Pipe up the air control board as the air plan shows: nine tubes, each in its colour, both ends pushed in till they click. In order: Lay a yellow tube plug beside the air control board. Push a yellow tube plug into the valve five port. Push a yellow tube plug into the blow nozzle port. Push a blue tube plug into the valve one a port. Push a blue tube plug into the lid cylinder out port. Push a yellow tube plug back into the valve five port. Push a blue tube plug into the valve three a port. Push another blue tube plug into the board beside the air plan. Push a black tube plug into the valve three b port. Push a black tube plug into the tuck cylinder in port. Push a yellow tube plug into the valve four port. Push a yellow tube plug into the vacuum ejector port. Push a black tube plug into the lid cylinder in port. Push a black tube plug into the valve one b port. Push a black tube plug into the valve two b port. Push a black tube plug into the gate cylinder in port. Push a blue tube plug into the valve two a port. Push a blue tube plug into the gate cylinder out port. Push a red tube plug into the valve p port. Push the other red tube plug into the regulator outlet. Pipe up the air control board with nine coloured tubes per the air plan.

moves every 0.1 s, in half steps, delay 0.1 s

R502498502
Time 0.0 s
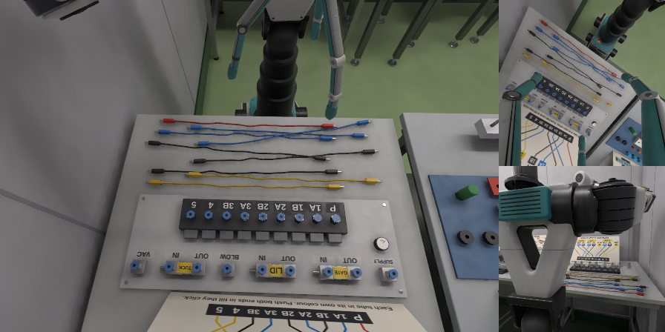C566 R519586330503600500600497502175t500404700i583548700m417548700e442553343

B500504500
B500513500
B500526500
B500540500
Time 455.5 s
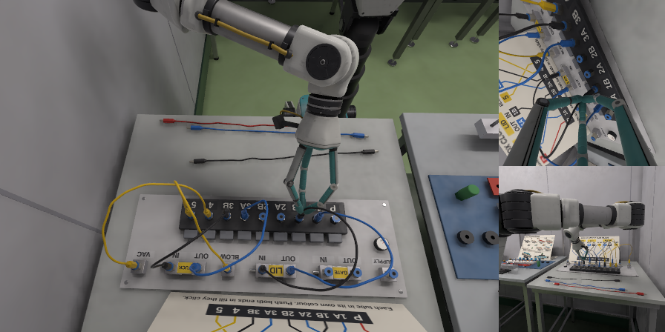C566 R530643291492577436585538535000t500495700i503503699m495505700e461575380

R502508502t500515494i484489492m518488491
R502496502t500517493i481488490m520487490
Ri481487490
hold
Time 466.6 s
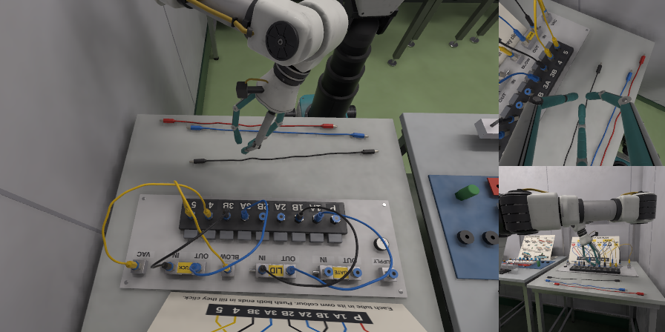C566 R498640328459591488504515599018t500485700i513508700m487508700e456570389

R467514508525472525500
R465516508526474523500
R465520508526474523500
R465522506525474525500t500501500i500499500
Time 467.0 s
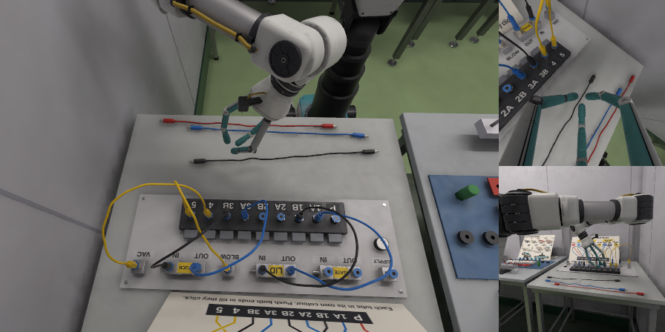C566 R492642329450586493488501599017t500485700i513508700m488507700e456570387

R465528506527474525500
R467530506525474525500e508502485
R467534504526474523500
R467540504526474523500
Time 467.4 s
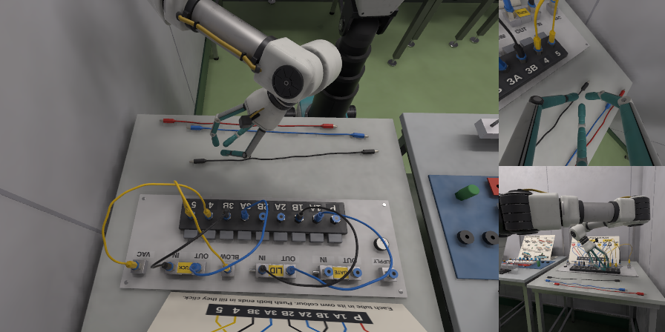C566 R484647330437578498473481595016t500486700i513507699m488507700e458571383

R467550504522478521500
R470558503516482516500
R474556501511486511500
R482546502507490507500
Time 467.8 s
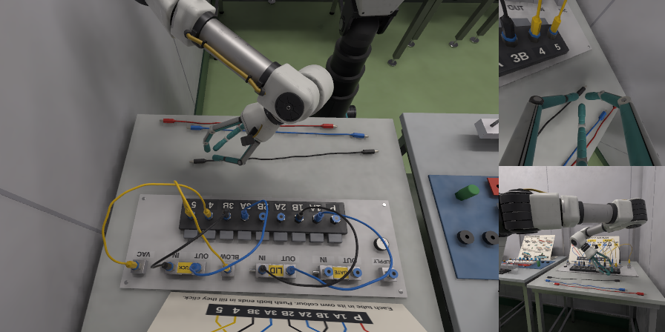C566 R479654330430571499466468588016t500486700i513507699m488507700e460573381

R490528501
hold
hold
hold
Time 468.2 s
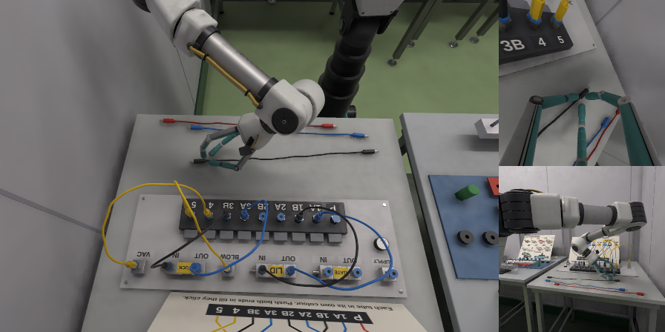C566 R476661330428569498463464585016t500486700i513507699m488507700e460575380

R502498502500500500500
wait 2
R504500502
R502504502
R502510502
R500512502
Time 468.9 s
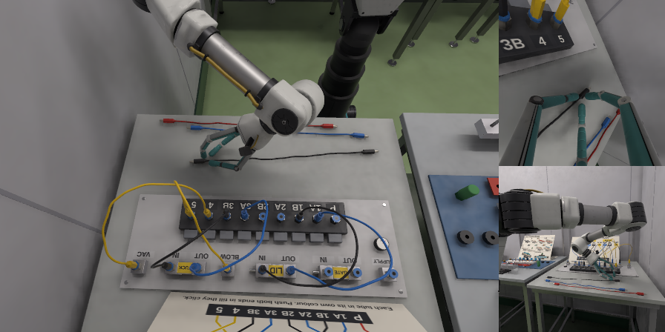C566 R476661330428569498463464585016t500486700i513507699m488507700e460575380

R502512502
R502510502
R502506502
hold
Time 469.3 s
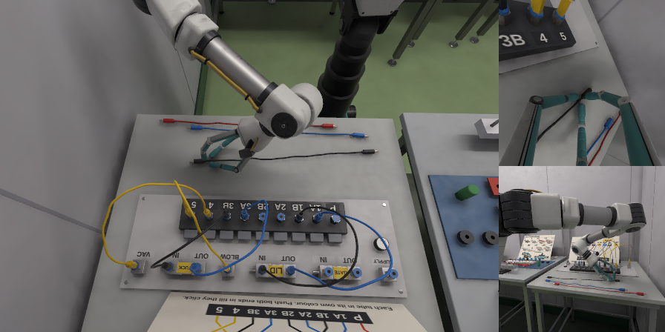C566 R476664330428569498463464585016t500486700i513507699m488507700e461577380

R502500502
R502502502
hold
R502502502
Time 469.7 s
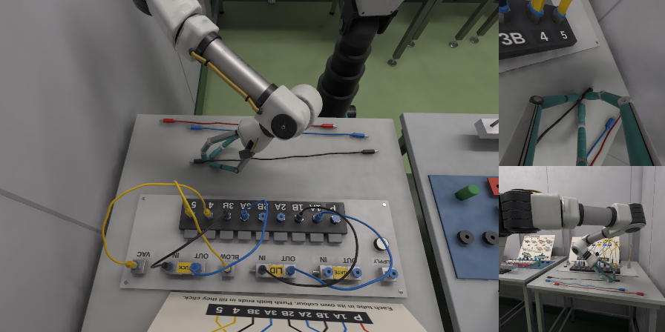C566 R476664330428569498463464585015t500486700i513507699m488507700e461577380

R502496502t500499500
hold
Rt500498500
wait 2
R502498502
Rt500504500i496498500m504498500
R502502502
R502504502t500504500i496498500m505497500
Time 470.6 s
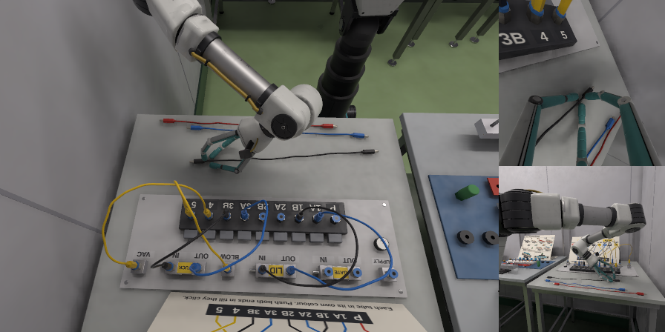C566 R476664330428569498463464585011t500488699i511506700m490506700e461577380

R502504502t500504500i496498500m504497500
Rt500504500i496498500m504497500
R502504502t500504501i496498500m505497500
Rt500504500i496498500
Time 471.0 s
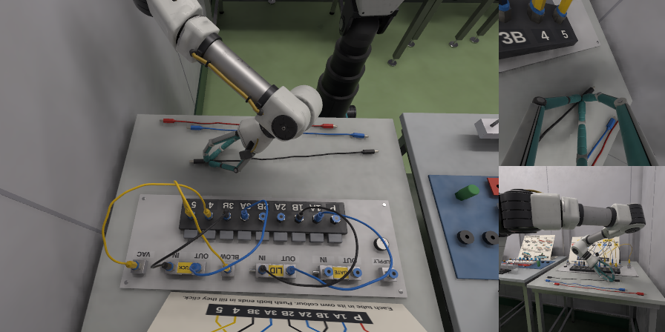C566 R476665330428569498463464585002t500492699i506503700m494504700e461577379

Rt500505500i495497500m506496499
Rt500506500m507495499
Rt500502500i494496499m503497499
Rt500509496i488492494m512491494
